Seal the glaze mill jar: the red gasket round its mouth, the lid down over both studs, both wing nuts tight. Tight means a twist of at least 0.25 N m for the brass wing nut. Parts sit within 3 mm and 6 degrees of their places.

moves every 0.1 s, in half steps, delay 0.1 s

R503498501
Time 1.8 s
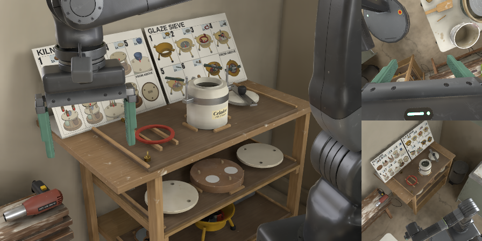C525 R464581399500600500405500470110e551493410

B504500500
B515499500
B530498500
B544498500
B554498500
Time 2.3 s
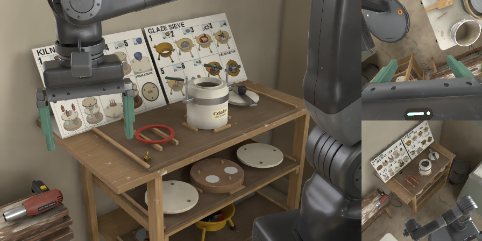C525 R461581409500600500405500470110e548493421

B559497500
B560496500
B557497500
B550498499
B539498499
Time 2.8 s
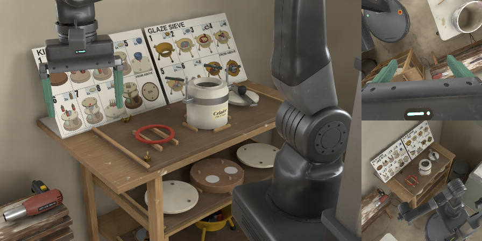C525 R453581439500600500405500470110e540493450

B525498500
B511499500
hold
R501500497
R501500502
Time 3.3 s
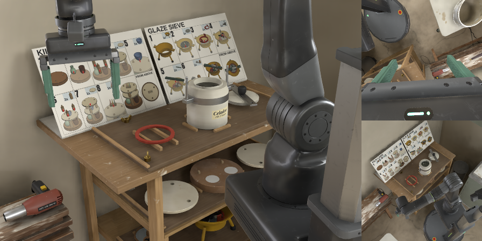C525 R451581445500600500405500470110e539493456

hold
hold
hold
hold
R507512521500500500460
R512526542500498500460
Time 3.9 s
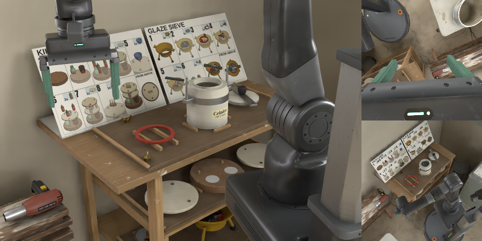C525 R452582446500600500405500470110e539493457

R515542567500492500460
R517554583500486500460
R520564594500476500460
R524566599500468500476
R526566599500462500500
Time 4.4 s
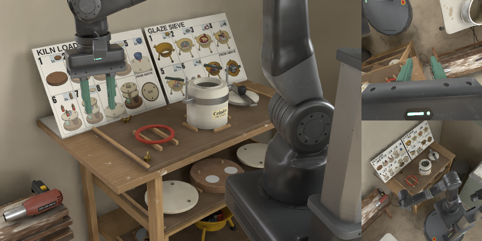C525 R456597468501600500411500454036e537494461

R528564598501460502500
R525564597503460501500
R523566598502460499500
R521568596502460499500
R521568596500462500500
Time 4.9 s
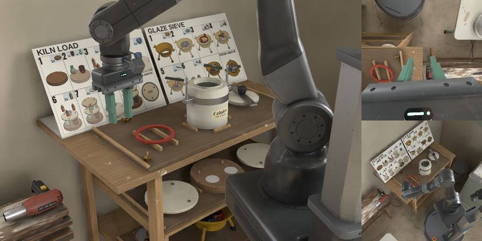C525 R462615494500600500434500425036e528496469

R523568596501462502500
R523568596503460501500
R522568598502460499500
R520566599502462499500
R518566599503466501500
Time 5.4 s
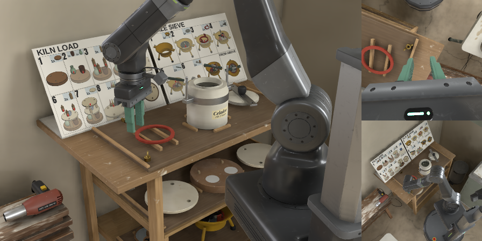C525 R468633519501600499464500407036e514504483

R519564597503472501500
R520556588500482500500
R516546575500490500500
R514532556
R511518539
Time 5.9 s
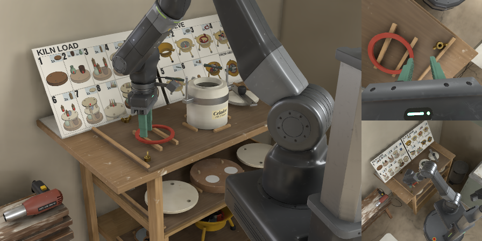C525 R472647541500600499479499402036e506513500

R508506518
hold
R502498499
hold
hold
hold
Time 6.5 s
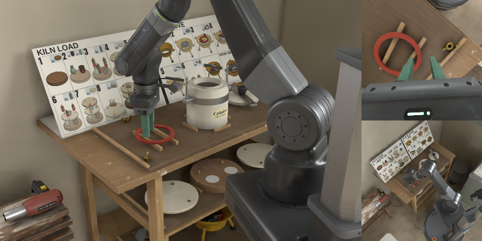C525 R472648543500600500479500402036e506514501

R503498497
hold
R503498497
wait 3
R504516507
R506534513
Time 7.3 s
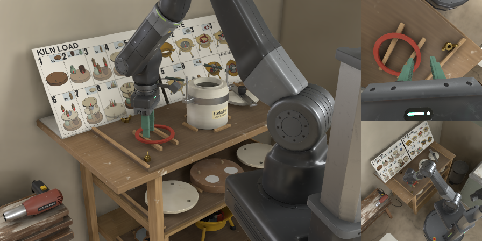C525 R473648543500600500479500402036e506515502

R506540511
R503532503
R502516499
hold
hold
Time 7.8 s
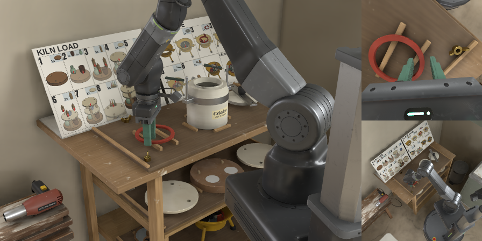C525 R473656545500600500479500402036e502519505

R501498497500500500464
hold
R502500499
hold
hold
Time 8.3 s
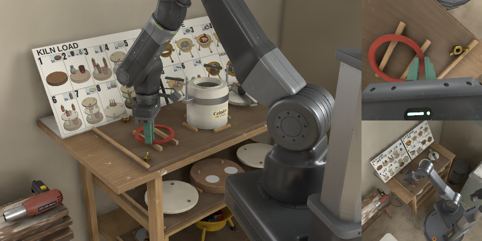C525 R473656545500600500479500402011e502519505

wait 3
R504482499
R504460499
R501428497
R499402498502498499500
R501382497500496500500
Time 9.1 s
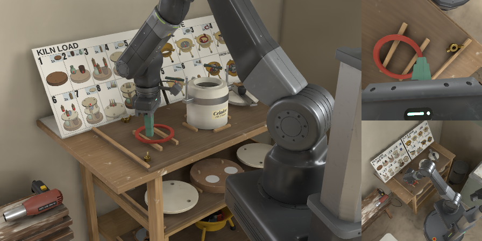C525 R473646545500600500479500402000e509511500

R504374501500494500500
R510374505500494500500
R520378510500492500500
R542392524500492500500
R563408538500492500500
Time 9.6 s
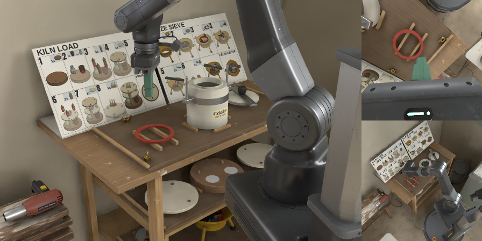C525 R476613547500600500485500401000e527500490

R584432552500492500500
R598456561499492498500
R606480566499492498500
R606500568500492500500
R605522569500494500500
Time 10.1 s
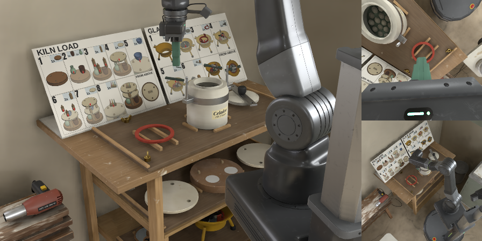C525 R499600562500600500492500400000e540497492

R596542563499494498500
R572564548501496497500
R543574528502498499500
R519564513
R507544502
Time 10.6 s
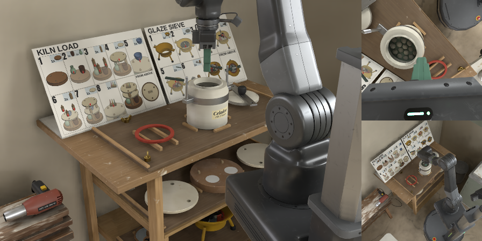C525 R518614574500600499496499400000e540501504

R501522497
R501506497
hold
hold
R495476497500500500536
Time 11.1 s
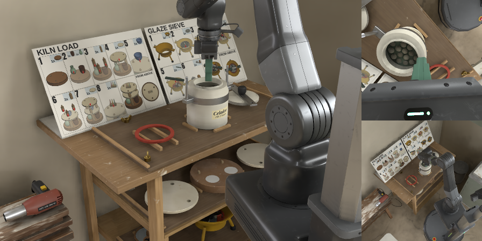C525 R518618575500600500496500400000e539502505

R482454497500502500500
R452446495500508500500
R418458495500514500500
R393486495500520500500
R386516493500522500500
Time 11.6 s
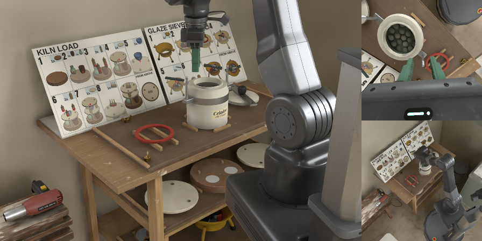C525 R502609574500600500486500401036e534501502

R403554494500522500500
R427586496500524500500
R451608499501524502500
R466616500501522502500
R480608498501516502500
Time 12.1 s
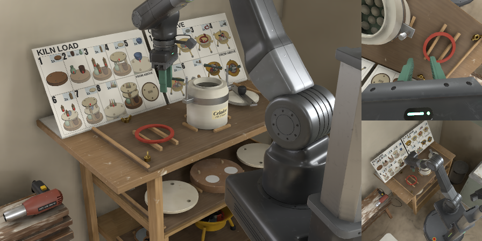C525 R484631574501600500466500406036e518513512

R487592498501508502500
R493566498501504502500
R497542499
R501520497
hold
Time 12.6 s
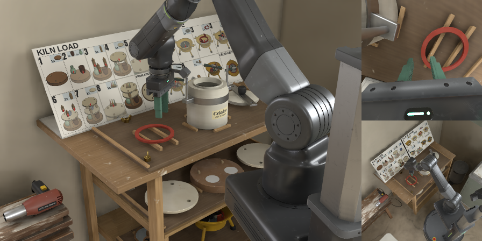C525 R481648573500600500462500408036e511521518

hold
hold
R503518497
R504538494
R503544495
R501536497
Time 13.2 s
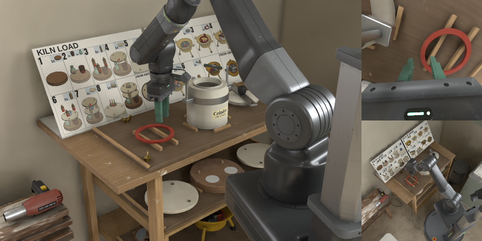C525 R482653573500600500462500408036e509524521

R502520499
hold
hold
R501496497500500500464
hold
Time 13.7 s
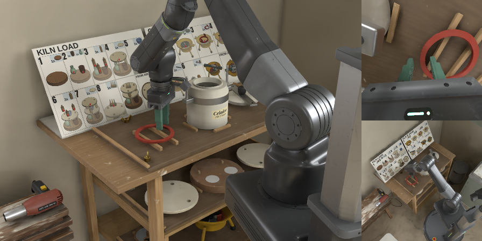C525 R481657573500600500462500408036e507525522

R502498499
hold
hold
hold
hold
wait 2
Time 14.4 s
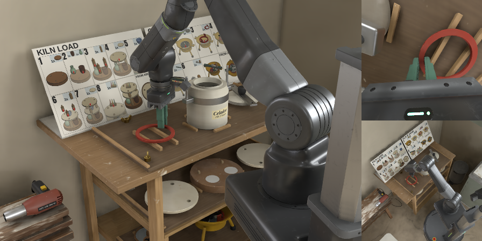C525 R481657573500600500462500408011e507525522

hold
R501482497
R501460497
R503428497500498500500
R503404497500496500500
R503388497500492500500
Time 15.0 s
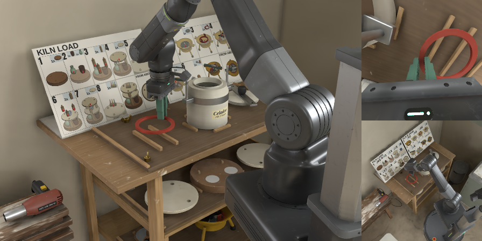C525 R481643573500600500463500407011e513518516

R504382499500488500500
R508380504500486500500
R514380512500486500500
R531388524500486500500
R548400537498484501500
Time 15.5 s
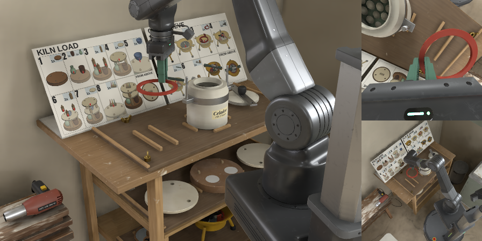C525 R485612575500600501475501403011e525506506

R568424554497484499500
R582450566499484498500
R591478571500484500500
R591500573500484500500
R586526571502486499500
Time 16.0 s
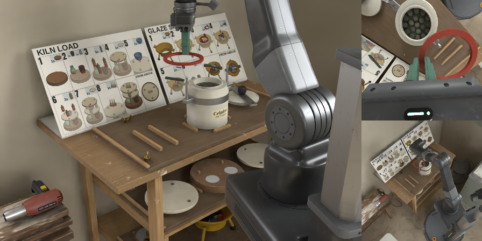C525 R506601592500600499490499401011e534506512

R577546561502488499500
R554562543
R531566525502496499500
R513556508
R506540498
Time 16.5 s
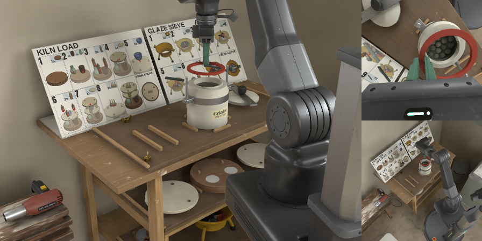C525 R518616603500600500496500400011e535513524

R501520497
hold
hold
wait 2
R503512497
R506524494
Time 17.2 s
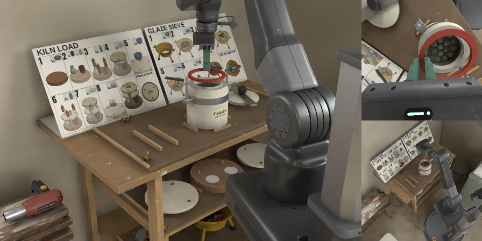C525 R518620603500600500496500400011e535514525

R506526494
R503516497500500500515
R501508497500500500512
hold
R501498497
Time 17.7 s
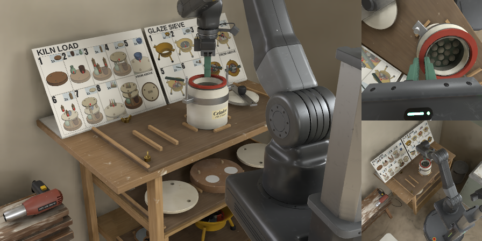C525 R519624602500600500496500400011e535515526

hold
hold
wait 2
R501488497
R504472501500500500532
R516448510
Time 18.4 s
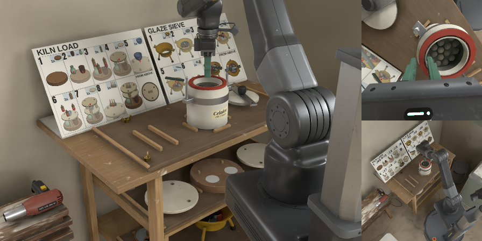C525 R519623602500600500496500400023e535514525

R531432524
R548436537500498500500
R558456548
R568490560500496500500
R574524566
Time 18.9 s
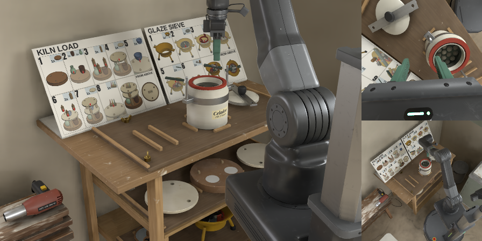C525 R530609612500600500497500400055e542515529

R576550566500496500500
R572566561
R564580553502496499500
R553588548
R541582535
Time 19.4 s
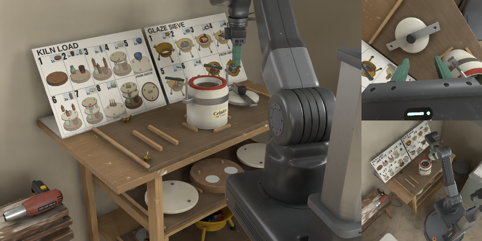C525 R548626628500600500501500400055e548530546

R529570524
R519550513
R511534507500498500500
R504516501
hold
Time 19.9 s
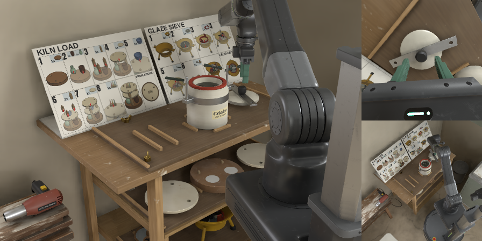C525 R555641634500600500502500400055e550538552

R499498498
hold
R499504498
R496524499
R494548500
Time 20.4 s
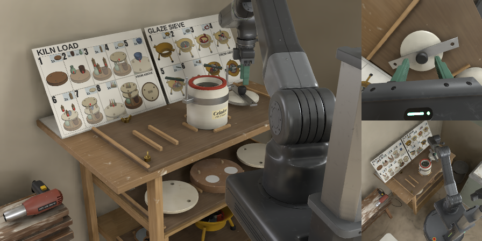C525 R555643634500600500502500400055e549539553

R496552499
R497542499
R499522496
hold
R499498498
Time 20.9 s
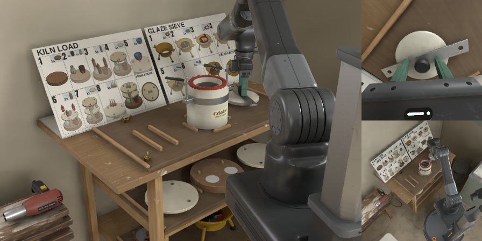C525 R554653634500600500502500400055e549544556

R499498498502500499460
R499498498500500500460
R499498498500500500460
hold
R499498498500500500461
hold
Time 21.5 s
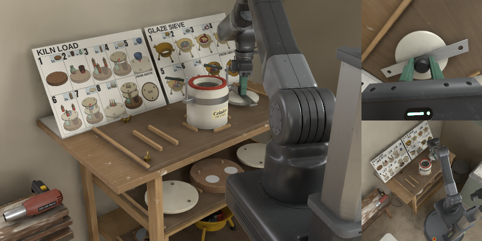C525 R554653634500600500502500400031e549544556

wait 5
R499480498
R497458497
R491424490
R484396482
R482380476
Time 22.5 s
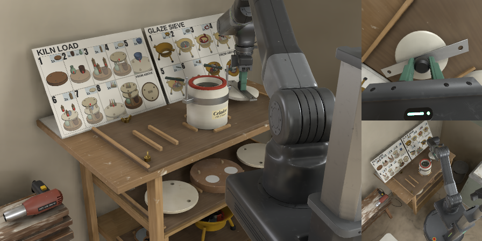C525 R553643633500600500502500400031e548536551

R481378473
R479378469500504500500
R476378464500512500500
R466386452500540500500
R457398438500570500500
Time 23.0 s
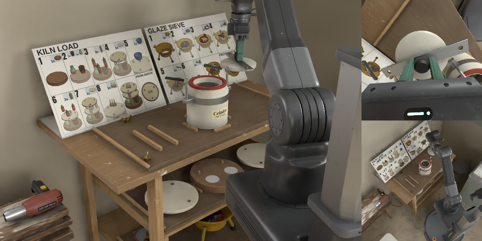C525 R547612625500600500495500400031e547519536

R443426422500588500500
R433456410500596500500
R427486404500598500500
R427502404500592500500
R435510412500570500500
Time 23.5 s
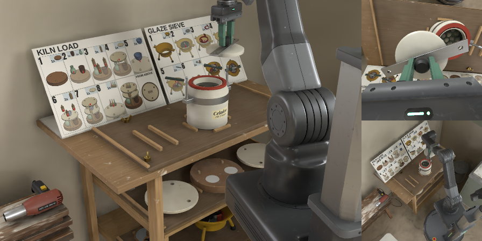C525 R530600603500600500422500437031e542506516

R446508425500544500500
R462510447499520503500
R477510468
R491504484500500500500
hold
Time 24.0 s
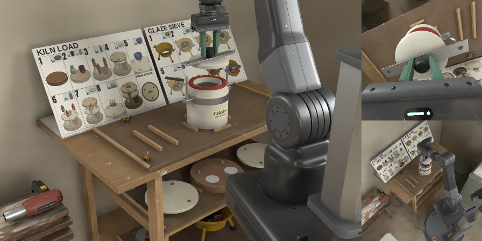C525 R519604589500600500408500461031e540503509

hold
hold
R501512496
R500528494
R500534494
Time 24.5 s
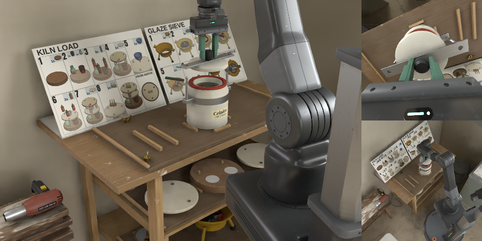C525 R519607588500600500408500461031e539503509

R501526497
R501520497
R501514497
R501510497
R501506497
